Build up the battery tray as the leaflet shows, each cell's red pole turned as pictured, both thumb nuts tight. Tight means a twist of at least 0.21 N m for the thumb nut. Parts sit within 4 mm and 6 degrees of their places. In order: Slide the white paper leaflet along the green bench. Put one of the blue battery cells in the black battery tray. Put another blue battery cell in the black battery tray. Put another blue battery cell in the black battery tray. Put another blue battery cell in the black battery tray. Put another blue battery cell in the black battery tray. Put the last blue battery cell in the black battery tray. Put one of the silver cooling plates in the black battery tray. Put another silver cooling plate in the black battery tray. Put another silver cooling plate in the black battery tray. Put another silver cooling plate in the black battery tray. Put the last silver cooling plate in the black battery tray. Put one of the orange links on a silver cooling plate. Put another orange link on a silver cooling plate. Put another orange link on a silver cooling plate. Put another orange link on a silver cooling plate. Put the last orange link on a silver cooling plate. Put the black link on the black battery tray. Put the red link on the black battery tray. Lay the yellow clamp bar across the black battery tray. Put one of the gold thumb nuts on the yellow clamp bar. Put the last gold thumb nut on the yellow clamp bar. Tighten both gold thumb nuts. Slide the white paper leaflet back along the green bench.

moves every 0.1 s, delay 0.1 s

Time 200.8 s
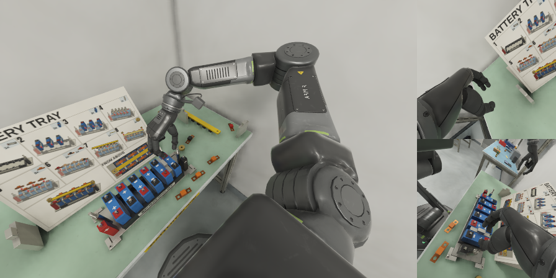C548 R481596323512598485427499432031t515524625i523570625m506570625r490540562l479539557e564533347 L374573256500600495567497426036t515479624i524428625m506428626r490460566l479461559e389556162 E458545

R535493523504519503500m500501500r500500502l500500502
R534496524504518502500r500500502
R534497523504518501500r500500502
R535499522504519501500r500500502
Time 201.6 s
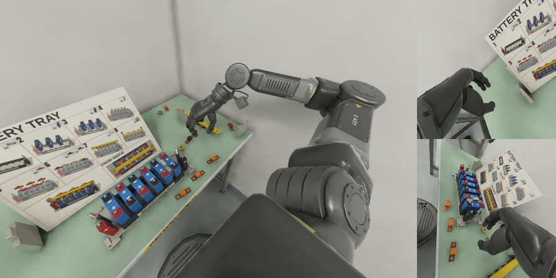C548 R508594342500600494402499481034t515522625i523571625m506571625r490540566l478539560e602547329 L374572256500600495567497426036t515479624i524428625m506428626r490460566l479461559e388556162 E458545

R532501524505518500500e520526476
R532501523504518499500e517524478
R532501522504519499500e513524479
R533501523504519499500
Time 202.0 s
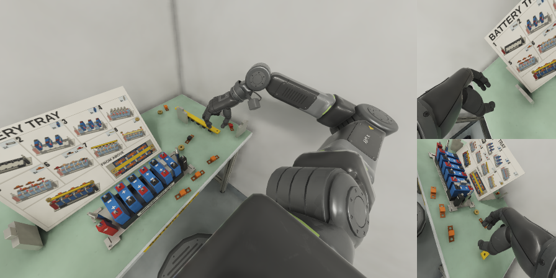C548 R521595352499600500400499507034t515522625i523571625m506571625r490540566l478539560e611558319 L374572256500600495567497426036t515479624i524428625m506428626r490460566l479461559e388556162 E458545

R533500523505519498500
R533500524505519498500
R532500524504519498500
R532501524504518497500e505510488
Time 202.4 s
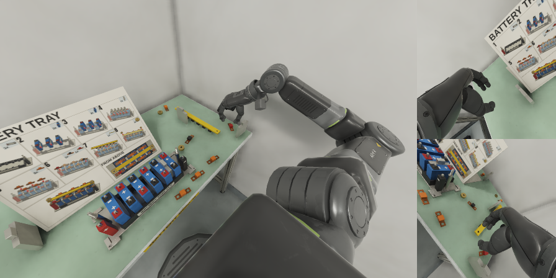C548 R534596362502600506406499535034t515522625i523571625m506571625r490540566l478539560e616565311 L374572256500600495567497426036t515479624i524428625m506428626r490460566l479461559e388556162 E458545

R531501524504518497500e503508491
R532502525504519497500e503508491
R531505523504518497500
R526508519503515497500
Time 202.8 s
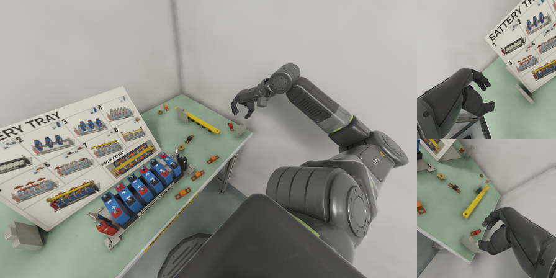C548 R548597373508599510419500559034t515522625i523571625m506571625r490540566l478539560e618569306 L374572256500600496567497426036t515479624i524428625m506428626r490460566l479461559e388556162 E458545

R517513513502511498500
R507516507
R501512502501502499500
R500505501
